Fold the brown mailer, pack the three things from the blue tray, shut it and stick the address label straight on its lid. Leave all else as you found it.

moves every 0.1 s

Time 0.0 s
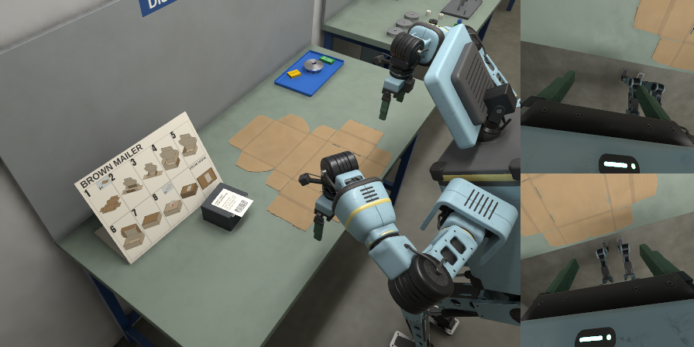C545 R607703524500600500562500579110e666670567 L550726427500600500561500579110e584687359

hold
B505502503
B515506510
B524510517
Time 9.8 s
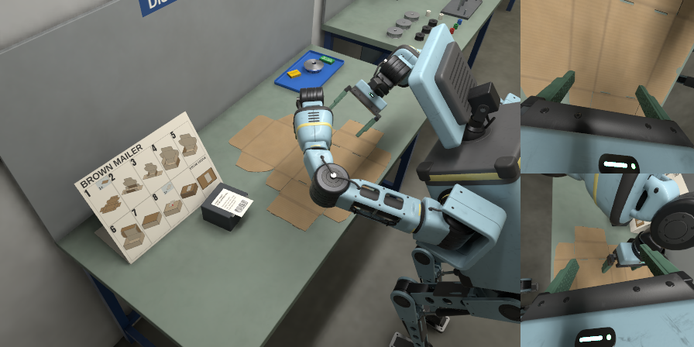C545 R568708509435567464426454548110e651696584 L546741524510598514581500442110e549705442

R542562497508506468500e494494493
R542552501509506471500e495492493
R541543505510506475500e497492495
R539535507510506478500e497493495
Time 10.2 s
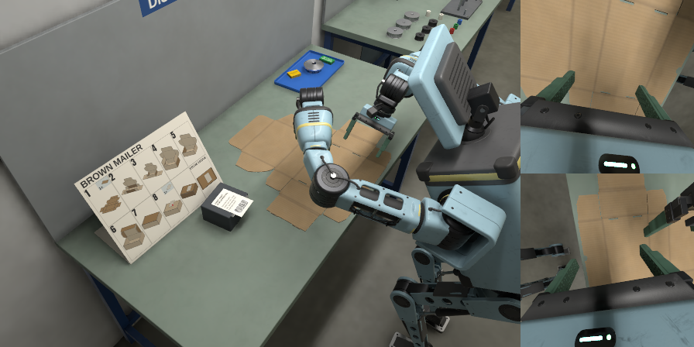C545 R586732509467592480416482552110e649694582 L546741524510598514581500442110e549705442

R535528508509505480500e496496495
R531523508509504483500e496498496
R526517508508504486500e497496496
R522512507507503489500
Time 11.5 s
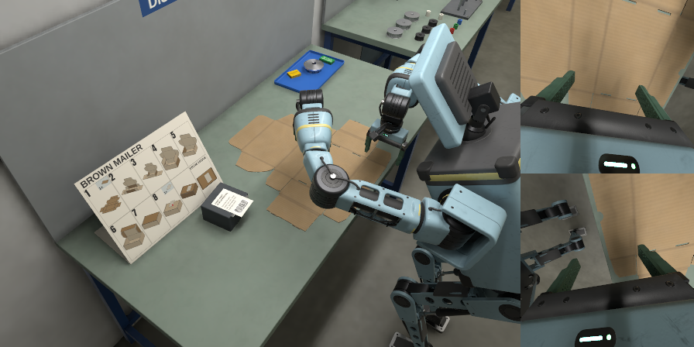C545 R606748513500600500419500558097e647692579 L546746525510598514582500443110e549706443

R503526488500500500460 L496549509
R503527488500500500460 L495548509e500521505
R503532490499500500460e491513495 L496544506
R503536492499500500460 L497537503
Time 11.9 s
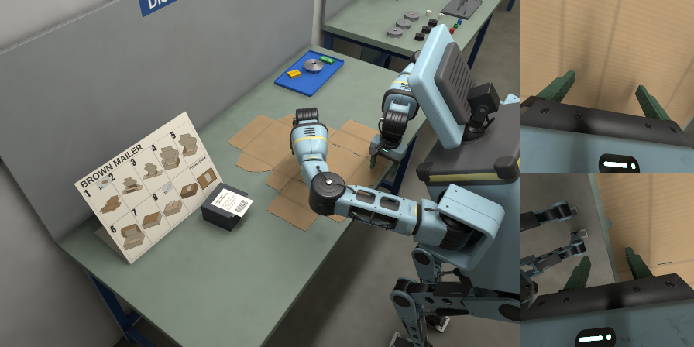C545 R607761508500600500419500558056e642698577 L544766528510598514582500443110e548715445

R502534495500500500460 L499530501
R501528497500500500460 L500522501
R500521499500500501466 L500512500
R499515500
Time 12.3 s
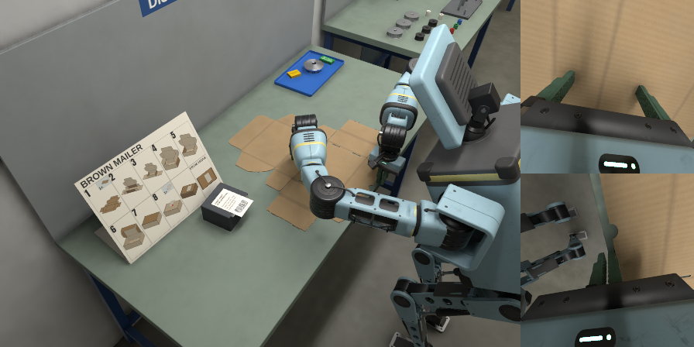C545 R608772507499600500419499558000e640704576 L544770528510598514582500443110e548720445

R499508501
hold
hold
R497505502 L500513500
R494504504 L500514500
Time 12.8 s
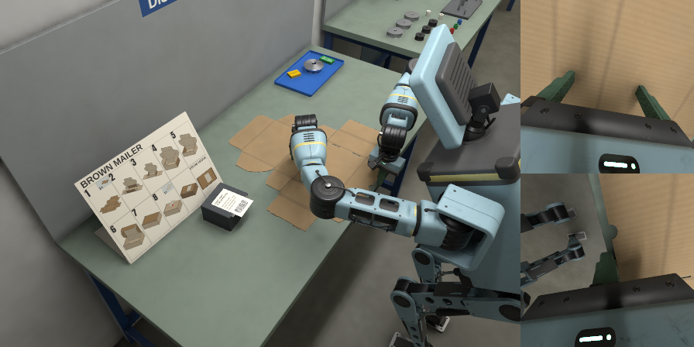C545 R608772507499600500419499558000e640705576 L544770528510598514582500443110e548720445

R492503506
R491502506
R493498505500500500500
R495492504
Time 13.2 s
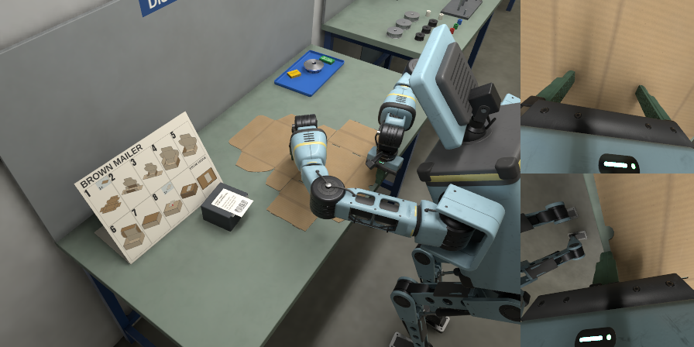C545 R607772508501600500419501558000e640705576 L544770528510598514583500443110e548720445

R493484505
R491478506e504484500
R487474509
R482471512
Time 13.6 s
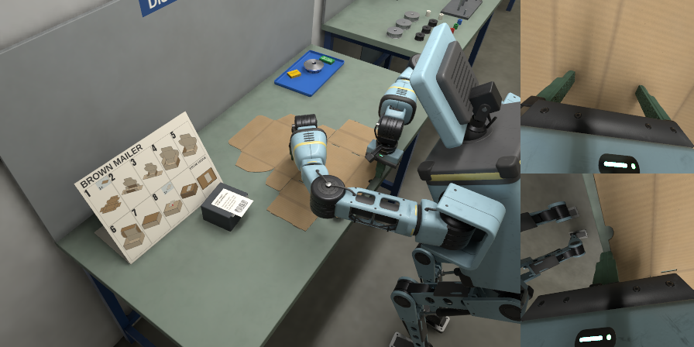C545 R605763510501600500418501558000e641700577 L544770529510598515583500444109e549719445

R475473517
R469476521
R463486525
R461499527
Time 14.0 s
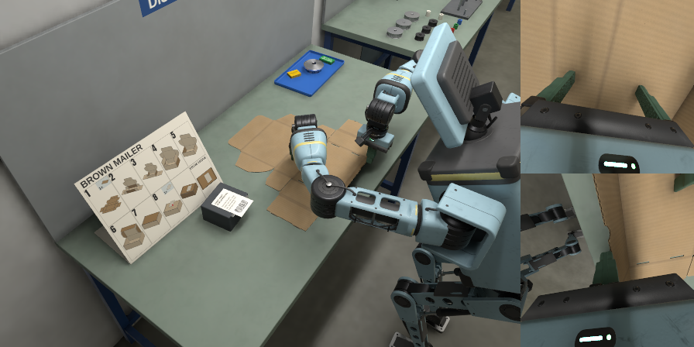C545 R594753517501600500418501558000e642697577 L544770529510598514583500444109e549719445

R463509527e496507498
R466514525500500501500e496508498
R471522521
R477527517
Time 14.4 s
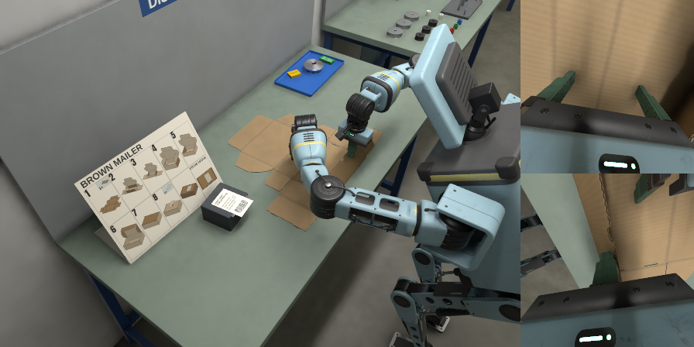C545 R580757527500600500418500558000e640701575 L544770529510598514583500444109e548720445

R485527512
R491523507
R493521506
R496515504
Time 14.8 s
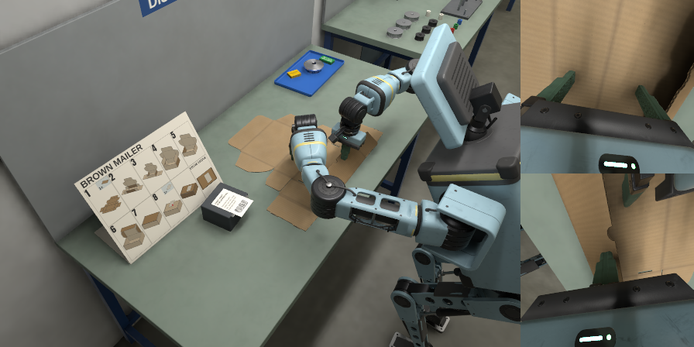C545 R577762529499600500418500558000e639705575 L544770529510598515583500444109e549720445

R503500498
R512486492e505487502
R524479483
R532479479
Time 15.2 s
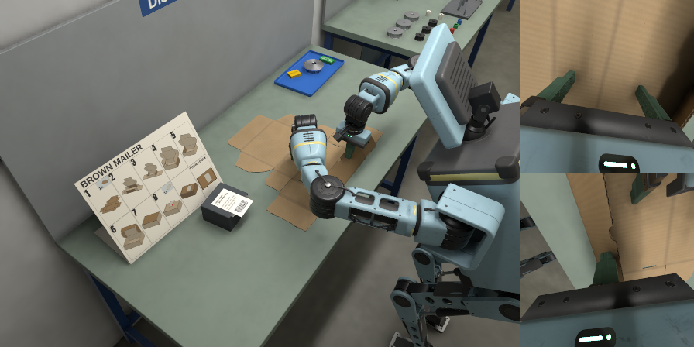C545 R582757525499600500419500558000e640700576 L544770529510598515583500444109e549719445

R538493488
R542505501
R543513511e527502524
R540515517e530502524
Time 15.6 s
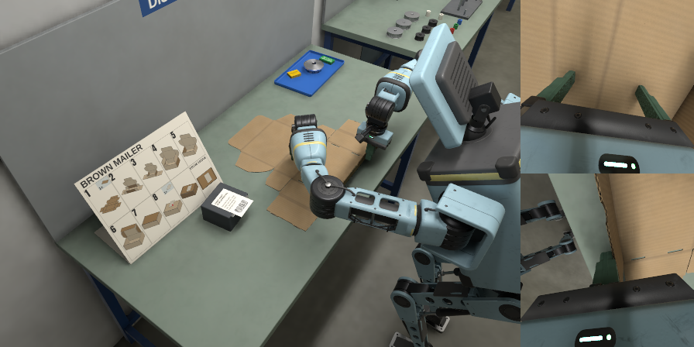C545 R600758524499600500418499558000e649699584 L544770529510598514583500444109e549719445

R534516524
R530517531
R528518533
R527517532
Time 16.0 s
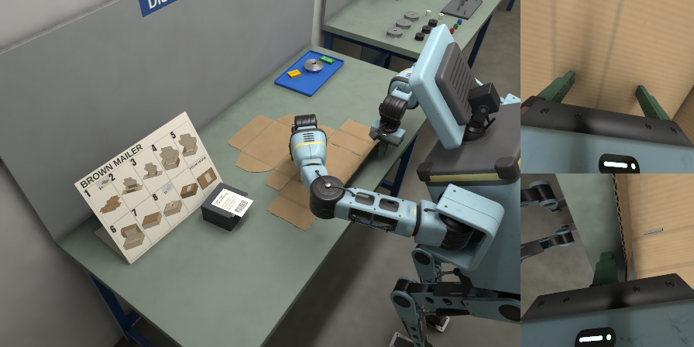C545 R614765536499600499419500558000e664704594 L544770529510598514583500444109e548720445

R518512522
R508506511
hold
hold
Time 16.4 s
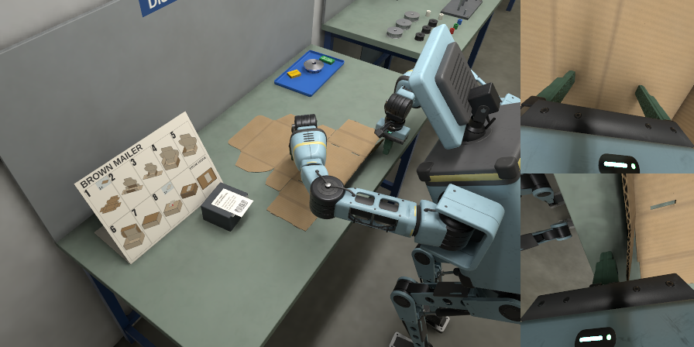C545 R619768542500600499418500558000e672706598 L544770529510598514583500444109e548720445

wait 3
R498501501
hold
hold
R499501501
hold
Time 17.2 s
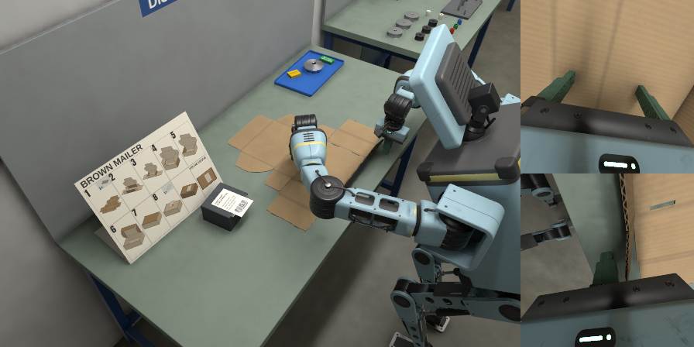C545 R619768542500600500419500558000e672706598 L544770529510598514583500444109e548720445

R496501503
R481502513500499500500e496498498
R467503524
R464502526500499500500
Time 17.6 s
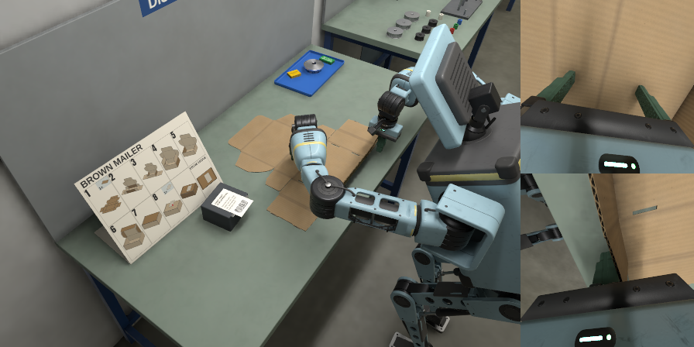C545 R611768547500600500418500557000e670706597 L544770529510598514583500444109e549720445

R468502520
R466501511
R463500502
R462500491e467498482
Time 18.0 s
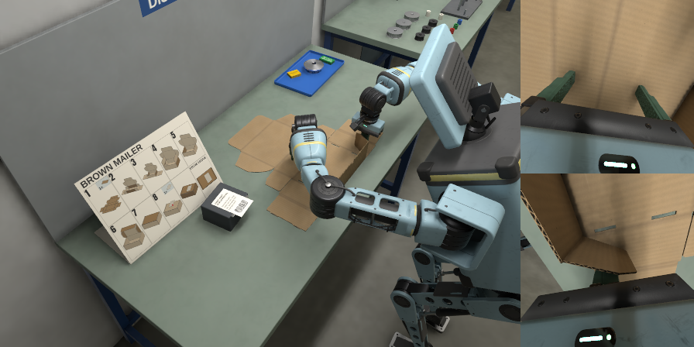C545 R597769552500600499418500557000e662708594 L544770529510598514583500444109e548720445

R466501480e467498480
R474501472e470499480
R483501469e474499481
R493501470e481498485
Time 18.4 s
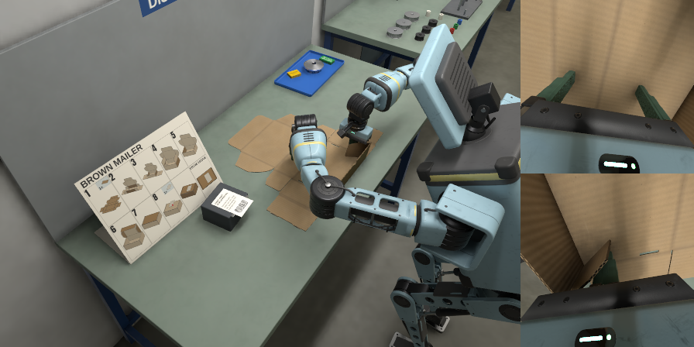C545 R586769541500600500418500557000e649707585 L544770529510598514583500444109e548720445

R500501474
R503501482
R503500489500501500500
R501500494500508500500
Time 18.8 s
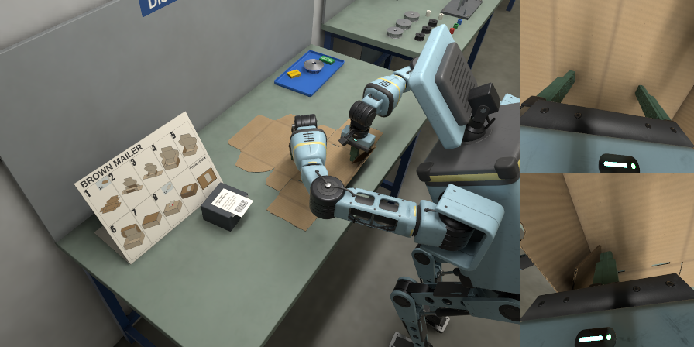C545 R587769533500600500418500557000e646707582 L544770529510598514583500444109e548720445

R499500501499515500500
R496501516499518500500
R495501531500518499500
R502501537500518499500e517497513
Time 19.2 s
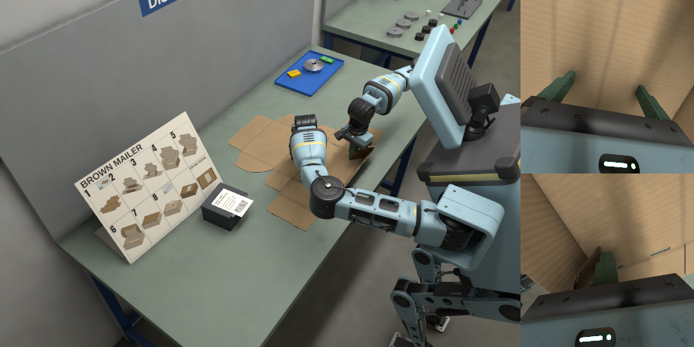C545 R586769539500600500434500575000e648707584 L544770529510598514583500444109e548720445

R509501536500519500500
R506499531500518500500
R498498526500517500500
R493496523500518500500
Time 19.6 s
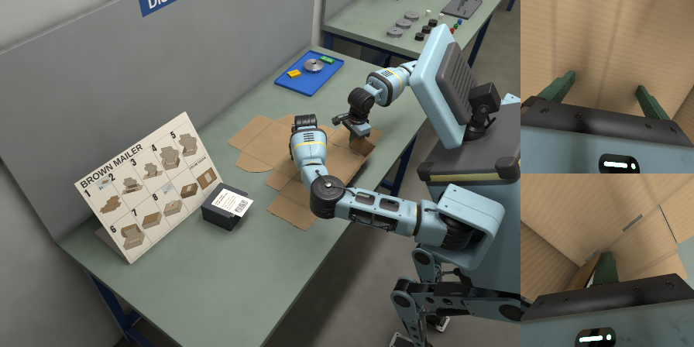C545 R588768552500600500457500590000e655706590 L544770529510598514583500444109e548720445

R493496522500518500500
R494496522500517500500
R494497523500517500500
R493497523500518500500
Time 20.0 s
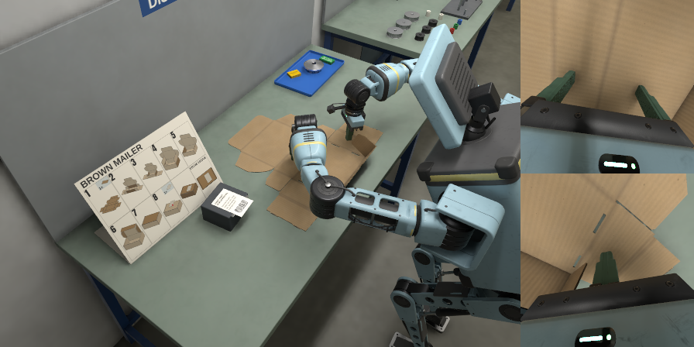C545 R585766562500600500482500598000e657706591 L544770529510598514583500444109e548720445

R493497522500518500500e500496500
R492498522500517500500e499496499
R491499521500517500500
R490501521500518500500
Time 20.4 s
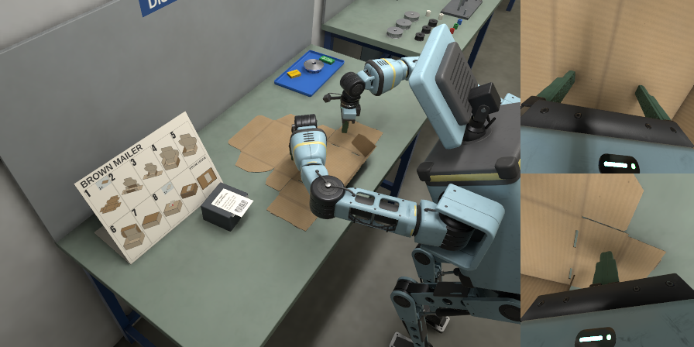C545 R582765571499600500509500600000e657705591 L544770529510598514583500444109e548720445

R489502521500518500500
R488502521500517500500
R488502520500517500500
R488503520500517500500
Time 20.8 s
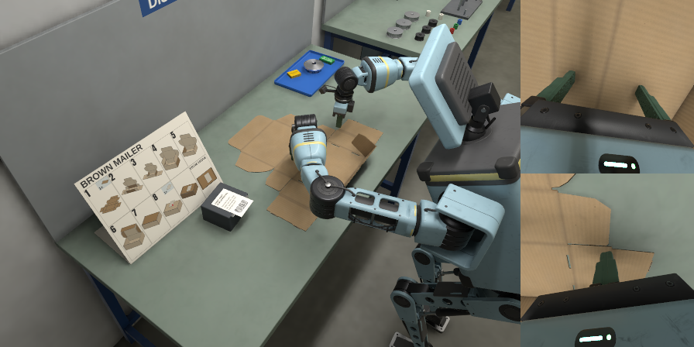C545 R578765580500600500535501594000e654707589 L544770529510598514583500444109e548720445

R488505519500517500500
R489509517501515500500
R491514513501512500500e492504495
R494517508500507500500
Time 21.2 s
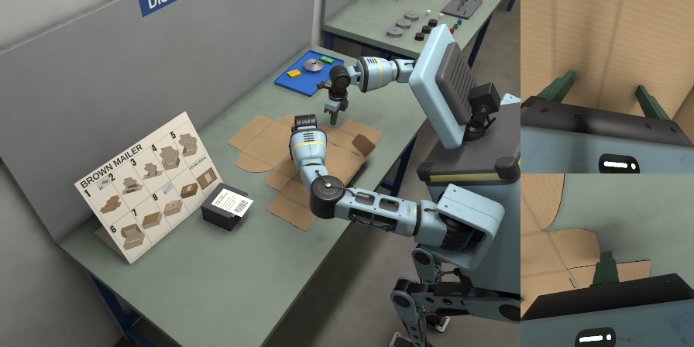C545 R573769586500600500555500584000e650709587 L544770529510598514583500444109e548720445

R496516504
R498510501
R499504501
hold
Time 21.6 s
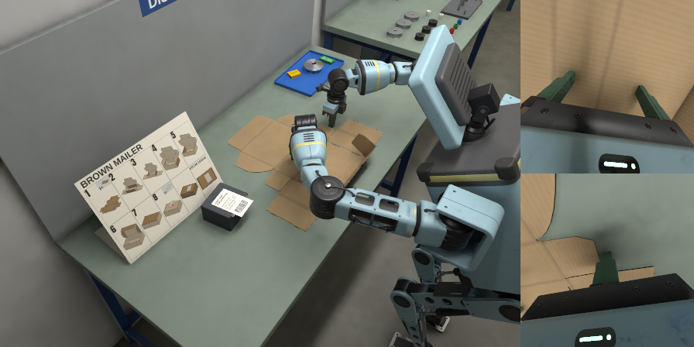C545 R573772587500600500557500582000e649711586 L544770529510598515583500444109e548720445

hold
R497504499
R495503497
R494503496
R495502496
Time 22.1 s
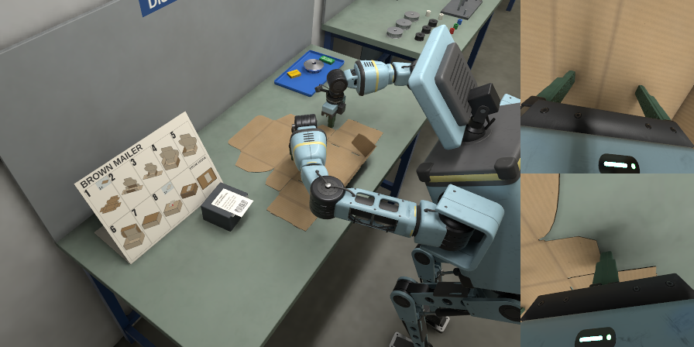C545 R572772586500600500557500582000e648711585 L544770529510598514583500444109e548720445

R497497498
R497491498
R496482496
R494476493
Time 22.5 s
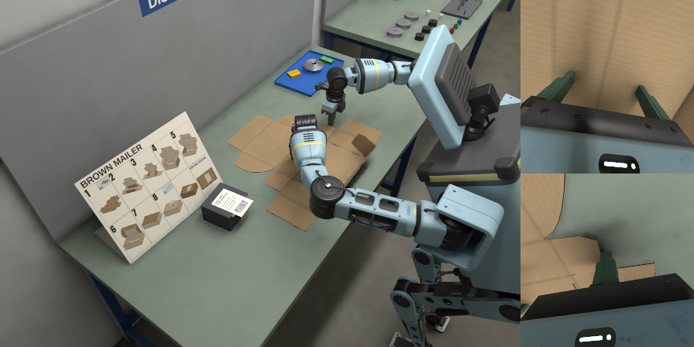C545 R572768586500600500557500582000e648709585 L544771529510598514583500444109e548720445

R490473488
R486472482e489485488
R481476474496500503500e488488487
R477484468493499505500e487493487
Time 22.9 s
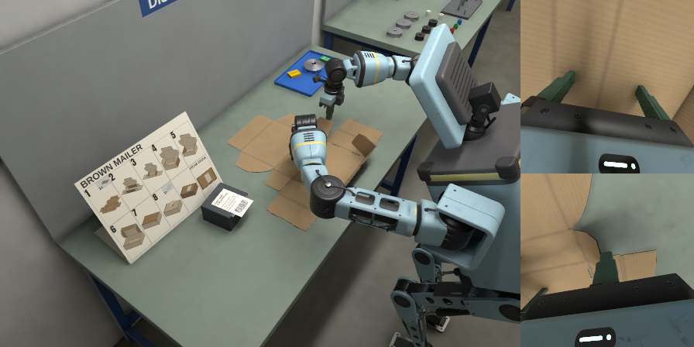C545 R567756580499600499557502582000e644703580 L544770529510598514583500444109e549719445

R474495465492499505500
R474502466492500506500
R476512468492500506500
R479519472493500505500
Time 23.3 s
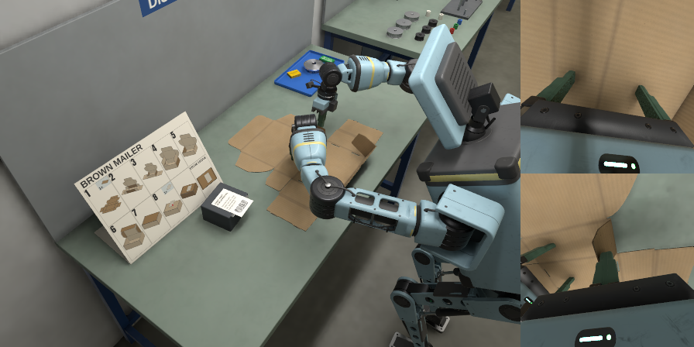C545 R557756565491599487556516581000e638706575 L544770529510598515583500444109e548720445

R482526477495500503500
R486528483
R492523491
R496515497
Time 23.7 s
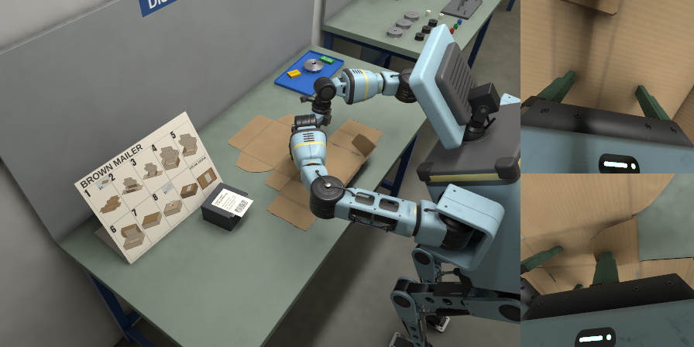C545 R551766557488598483556521580000e635713571 L544770529510598515583500444109e548720445

R498508500
R500501502e501497501
R504485507e505488505
R509469514501500500500e508480509
